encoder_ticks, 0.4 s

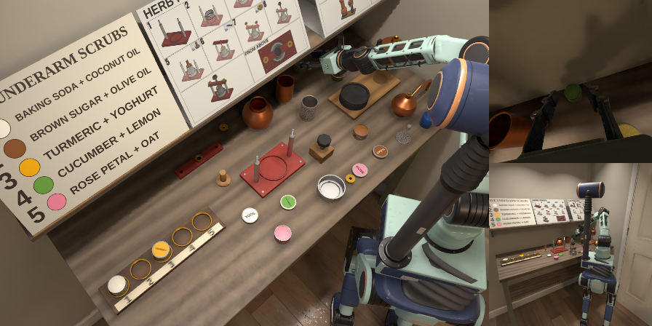R joints -8 45 40 99 -140 10 -69, 570 490 73, 48 64 -60, 80 -60 0, 62. Torso joints 255. Base. Camera -572 421 1174, 51 14 -85, 26 -97 0
1952,2559,2506,3175,454,2158,1265,62,255,0,0,2048

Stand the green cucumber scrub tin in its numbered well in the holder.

1917,2564,2472,3137,475,2140,1259,62,255,0,0,2048
